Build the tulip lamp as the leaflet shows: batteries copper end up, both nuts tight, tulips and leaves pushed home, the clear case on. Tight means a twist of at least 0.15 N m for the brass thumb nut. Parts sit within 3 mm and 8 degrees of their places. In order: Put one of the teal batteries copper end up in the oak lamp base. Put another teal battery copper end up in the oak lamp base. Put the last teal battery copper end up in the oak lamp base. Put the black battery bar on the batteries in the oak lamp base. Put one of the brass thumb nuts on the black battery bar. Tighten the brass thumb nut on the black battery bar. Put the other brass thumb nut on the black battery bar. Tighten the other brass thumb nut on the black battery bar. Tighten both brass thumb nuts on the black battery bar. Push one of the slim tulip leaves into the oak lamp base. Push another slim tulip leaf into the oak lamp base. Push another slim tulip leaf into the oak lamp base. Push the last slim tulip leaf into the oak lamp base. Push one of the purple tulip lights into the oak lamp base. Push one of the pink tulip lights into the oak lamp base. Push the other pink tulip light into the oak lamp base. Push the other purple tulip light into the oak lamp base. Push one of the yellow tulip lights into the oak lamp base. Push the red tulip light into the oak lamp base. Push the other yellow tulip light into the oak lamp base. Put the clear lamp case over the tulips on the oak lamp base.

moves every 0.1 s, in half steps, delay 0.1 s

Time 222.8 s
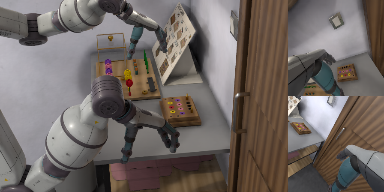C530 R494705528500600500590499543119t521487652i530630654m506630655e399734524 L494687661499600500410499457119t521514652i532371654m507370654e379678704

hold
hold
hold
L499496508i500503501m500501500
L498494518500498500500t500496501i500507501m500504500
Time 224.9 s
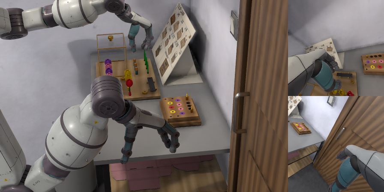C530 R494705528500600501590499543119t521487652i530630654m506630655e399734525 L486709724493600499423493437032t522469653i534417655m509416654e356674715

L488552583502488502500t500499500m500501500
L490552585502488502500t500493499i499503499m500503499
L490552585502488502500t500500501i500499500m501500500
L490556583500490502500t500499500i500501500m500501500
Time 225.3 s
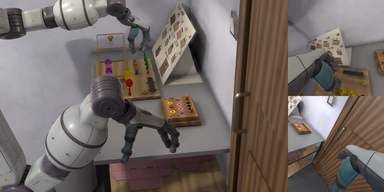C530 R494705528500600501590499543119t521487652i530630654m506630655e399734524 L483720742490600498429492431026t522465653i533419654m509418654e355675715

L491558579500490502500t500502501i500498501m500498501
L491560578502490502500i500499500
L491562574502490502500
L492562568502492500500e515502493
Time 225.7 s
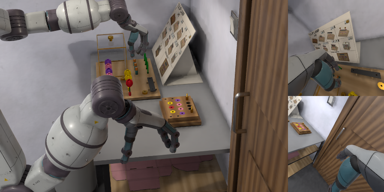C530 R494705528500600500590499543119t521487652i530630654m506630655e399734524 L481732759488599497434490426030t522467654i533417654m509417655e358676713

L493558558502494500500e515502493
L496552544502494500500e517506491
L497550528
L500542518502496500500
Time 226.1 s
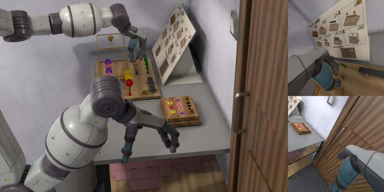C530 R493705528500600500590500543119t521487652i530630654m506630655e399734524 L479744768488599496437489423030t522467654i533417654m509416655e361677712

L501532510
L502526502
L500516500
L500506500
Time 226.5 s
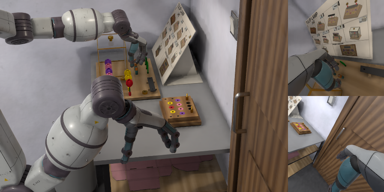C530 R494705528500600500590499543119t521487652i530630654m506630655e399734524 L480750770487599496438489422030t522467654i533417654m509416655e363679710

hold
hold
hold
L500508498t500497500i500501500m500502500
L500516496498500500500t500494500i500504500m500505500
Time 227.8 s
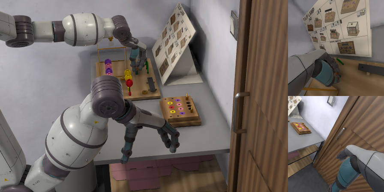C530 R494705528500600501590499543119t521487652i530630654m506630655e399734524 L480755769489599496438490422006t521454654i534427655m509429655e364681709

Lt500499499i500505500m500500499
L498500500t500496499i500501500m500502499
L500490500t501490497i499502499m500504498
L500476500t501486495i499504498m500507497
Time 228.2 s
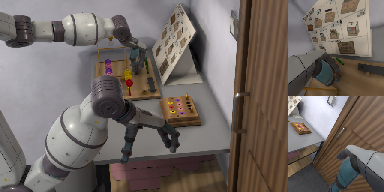C530 R494705528500600500590499543119t521487652i530630654m506630655e399734524 L480755769489599496438490422004t521453654i534429655m509429655e363681709

L505460494500502500500t501489496i499504498m500506497
L507452487500506500500
L521446468500512500500t500491497
L533450449500516500500
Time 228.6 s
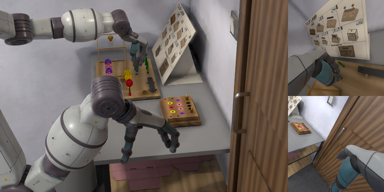C530 R494705528500600501590499543119t521487652i530630654m506630655e399734524 L482745766489599497435490425003t522452653i534429654m509430655e362679711

L549456426500522498500e512492501
L558462413500526498500t500490497e518494498
L563466405500528498500e527498492
L563474399498532498500
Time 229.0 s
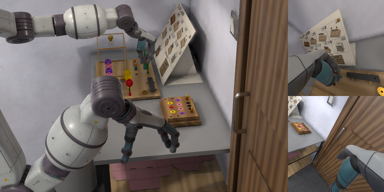C530 R494705528500600500590499543119t521487652i530630654m506630655e399734524 L493737749490599499422492438003t522452653i534429654m509430655e365678710

L565478399498534498500
L567480400498534496500i499505499
L567486400498534496500
L565488397498534498500t500491498
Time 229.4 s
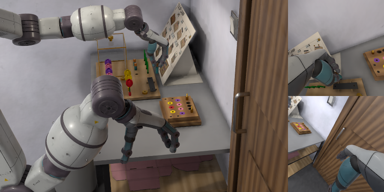C530 R494705528500600500590499543119t521487652i530630654m506630655e399734524 L507733728492600501409493459003t522452653i534429655m509430655e374679706

L567490398498534498500t500491497e551498474
L567496400498532496500i499504498e553496471
L565504399498530496500t500490497
L565504399498530496500
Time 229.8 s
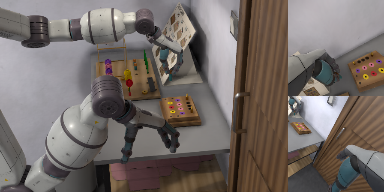C530 R494705528500600500590499543119t521487652i530630654m506630655e399734524 L522732707494600502402495481003t522452653i534429654m509430655e385679699

L559514407498526498500
L551522420498522498500
L540530439498518498500
L528538458500512498500
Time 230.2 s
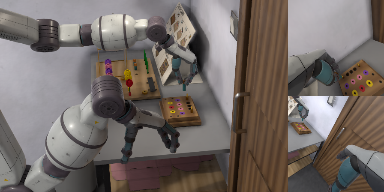C530 R494705528500600500590499543119t521487652i530630654m506630655e399734524 L533736690496600502400496498003t522452653i534429654m509430655e395680690

L514538479500508498500
L505530492t500491497
L500518500t500490497
L500508498t500491497
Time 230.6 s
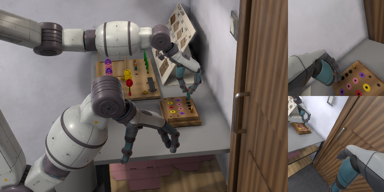C530 R494705528500600500590499543119t521487652i530630654m506630655e399734524 L535743687496600503400496502003t522452653i534429654m509430655e397682687

hold
hold
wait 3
L500502500
L500506500
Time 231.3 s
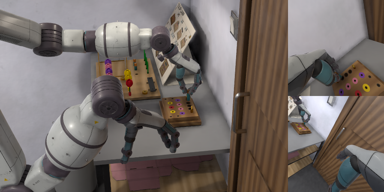C530 R494705528500600501590499543119t521487652i530630654m506630655e399734524 L535743687497600502400497502003t522452653i534429654m509430655e397682687

L500508500
L500508500
L500508500
L500508500
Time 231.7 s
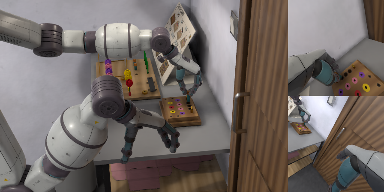C530 R494705528500600501590499543119t521487652i530630654m506630655e399734524 L535745687497600502400497502003t522452653i534429654m509430655e397683686

L500508500
L500508500
L500508500
L500508500
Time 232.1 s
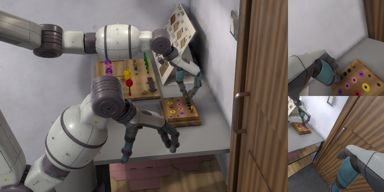C530 R494705528500600501590499543119t521487652i530630654m506630655e399734524 L535747687496600502400496502003t522452653i534429654m509430655e398683686

L500506500
L500508502
L500508502
L498510500
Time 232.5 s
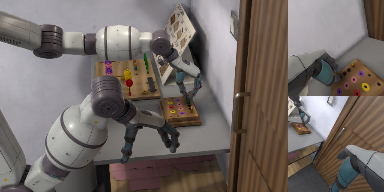C530 R494705528500600501590499543119t521487652i530630654m506630655e399734524 L535748687496600502400496502003t522452653i534429654m509430655e398684685

L500510500
L500510500
L500508500
L500508500
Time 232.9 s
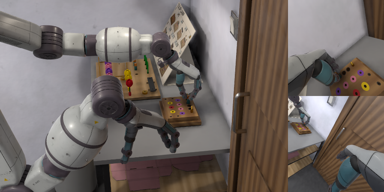C530 R494705528500600501590499543119t521487652i530630654m506630655e399734524 L535750687497600502400496502003t522452653i534429654m509430655e398684685

L500508500
L500508500
L500510500
L500510500
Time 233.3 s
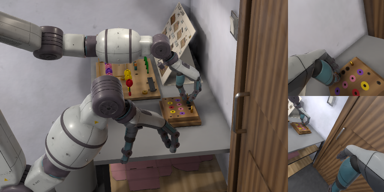C530 R494705528500600501590499543119t521487652i530630654m506630655e399734524 L535752687496600502400496502003t522452653i534429654m509430655e398685684

L500508500
L500508500
L500508500
hold
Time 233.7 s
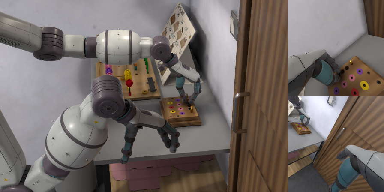C530 R494705528500600501590499543119t521487652i530630654m506630655e399734524 L535754687496600502400496502003t522452653i534429654m509430655e398685683

hold
hold
Lt500496499i500502499m500503499
L500500500t499500500i500501500m500501500
Lt500501500i500499500m500499500
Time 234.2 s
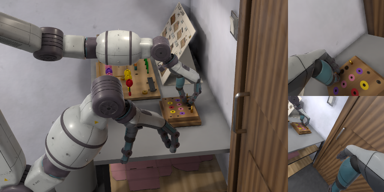C530 R494705528500600501590499543119t521487652i530630654m506630655e399734524 L535754687497600502400497502004t522453654i534429654m510429655e398685683

hold
L500498500t500501500i500498500m500499500
Lm500498500
Lt500505500i500495500m500494500
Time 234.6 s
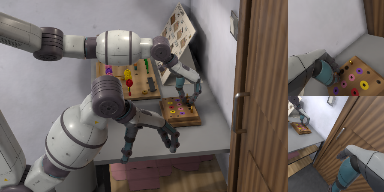C530 R494705528500600501590499543119t521487652i530630654m506630655e399734524 L535754687497600502400497502007t522455654i534427655m510428655e398685683

L500496500t500510499i500490500m500490499
L500488500t500512499i500488500m500489499
L500474500t500509500i500492500m500493500e499488514
L497460506500498500500i500498500
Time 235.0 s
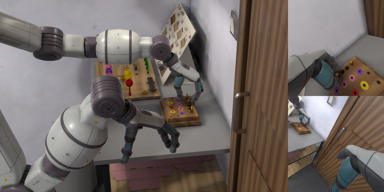C530 R494705528500600501590499543119t521487652i530630654m506630655e399734524 L535751687497600503400497502029t522466653i534415654m510417654e398684685

L490450517502494500500
L476454538502490500500i500502500
L463456559502486500500
L448464586502480500500
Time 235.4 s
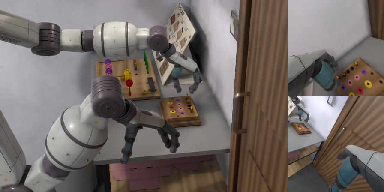C530 R494705528500600501590499543119t521487652i530630654m506630655e399734525 L530741694497600504400497495031t521467653i534417654m510416655e392682691

L441470601502474500500
L436480609504470502500e441490549
L436484611504470500500e444488545
L436490611504468500500e446490539
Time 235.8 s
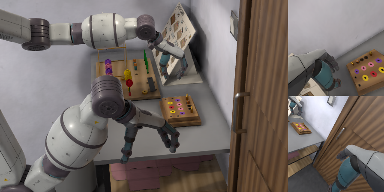C530 R493705528500600501590499543119t521487652i530630654m506630655e399734525 L517736716496600506403497475031t521467653i534417654m510416655e380681701

L436492613506466503500
L436496611506466503500
L436498613506466503500
L434504612506468503500
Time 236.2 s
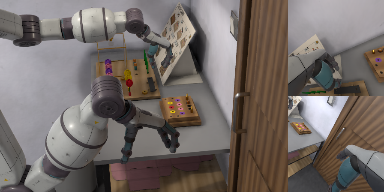C530 R494705528500600501590499543119t521487652i530630654m506630655e399734525 L503735740493599507412498452031t521467653i534417654m510416655e370679707

L434508612506468503500e466488521
L436510611506468503500e472486520
L438514611504470502500e478488516
L441524603504474502500e485494511
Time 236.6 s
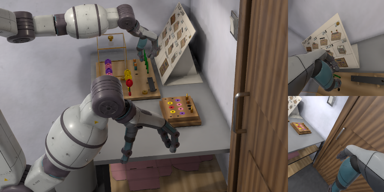C530 R493705528500600501590499543119t521487652i530630654m506630655e399734525 L489737763490599508426498433031t521467653i534417654m510416655e364677711

L445530595504476502500e491496505
L459534575504482502500
L471542552504486502500
L486542527
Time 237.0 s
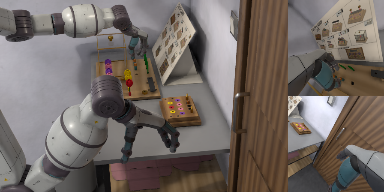C530 R493705528500600500590499543119t521487652i530630654m506630655e399734524 L479744780487599508436498423030t521467653i534417654m510416655e364676711

L495534510502496500500
L500522502
hold
L500504498
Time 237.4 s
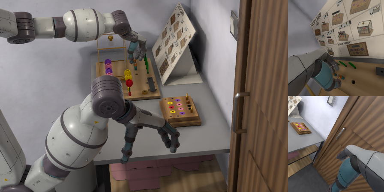C530 R494705528500600501590499543119t521487652i530630654m506630655e399734524 L479749781487599508438498422030t521467653i534417654m510416655e365678710

hold
hold
hold
L500508500t500498500i500501500m500502500
L498518500t500494500i500505500m500505500
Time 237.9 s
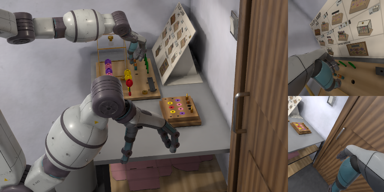C530 R494705528500600501590499543119t521487652i530630654m506630655e399734524 L479750781487599509437498422030t521467653i534417654m510416655e365678710

L498526500m500505500
L500526500t500495500i500505500m500506500
L500520500t500495500i500505500m500506500
L500512500t500495500i500505500m500506500
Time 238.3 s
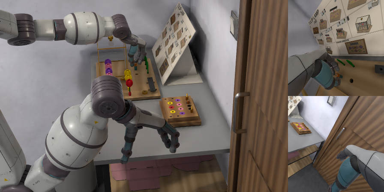C530 R494705528500600500590499543119t521487652i530630654m506630655e399734524 L479755781487599508437498422019t522461654i534422655m510422655e366680708

Lt500495500i500505500m500506500
L500502500t500495500i500505500m500506500
Lt500495500i500505500m500506500
Lt500495500i500505500m499506500
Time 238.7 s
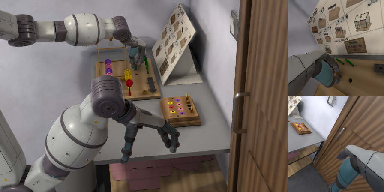C530 R494705528500600501590499543119t521487652i530630654m506630655e399734524 L478756781487599508437498422007t522456654i534428655m510429655e366680708

Lt500498499i499501500m499502499
Lt500493498i499502499m499503498
Lt501488496i498504498m500505497
L500498500t501488496i499505498m500505497
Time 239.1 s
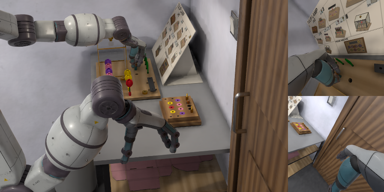C530 R494705528500600501590499543119t521487652i530630654m506630655e399734524 L478756781487599508437498422004t522455654i534430655m509431655e366680708

L500488500t501491497i499504498m500504498
L500474500t500492497
L505460494500502500500
L510450483500506500500
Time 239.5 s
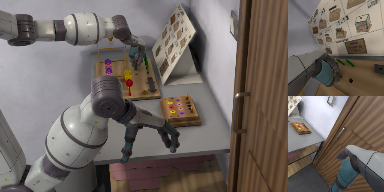C530 R494705528500600501590499543119t521487652i530630654m506630655e399734525 L479752781487599509437498422003t522454653i534430654m509431655e365679709

L520450462500512500500e487488513
L531454443500516500500e491490511
L543460420498522500500t500491498i499505499m499505498
L553466404496526500500t500489497
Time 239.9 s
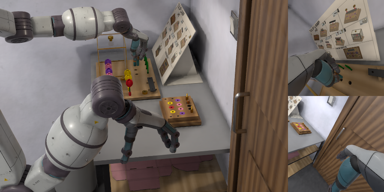C530 R493705528500600500590499543119t521487652i530630654m506630655e399734524 L484742772488599510430499428003t522454653i534430654m509431655e363677711

L558470397496528498500t501488496i499506498m500506497
L560474393496530498500
L558482393496534500500i498508497m500506497e523502490
L560484393496534500500e527500488
